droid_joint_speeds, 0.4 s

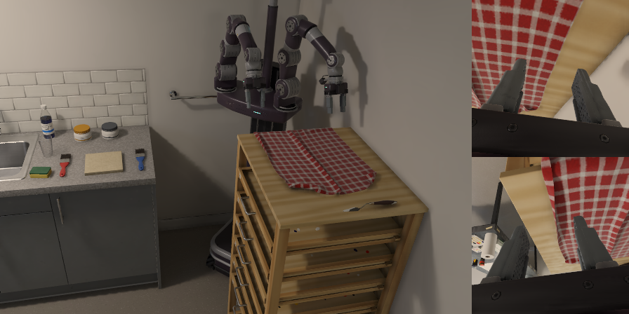R joints -49 22 -4 94 -2 42 4, 397 191 517, 31 33 -89, -72 69 0, 54. L joints 70 -7 4 120 9 43 -24, 198 501 509, 21 27 -94, -79 62 0, 56. Torso joints 982. Camera 1979 1026 1334, -74 -43 -52, -53 85 5

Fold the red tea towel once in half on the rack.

[-0.04, 0.24, -0.01, -0.25, -0.03, 0.02, 0.06, 0.42, -0.04, 0.09, 0.04, -0.03, 0.01, -0.10, 0.00, 0.40, 0.000]
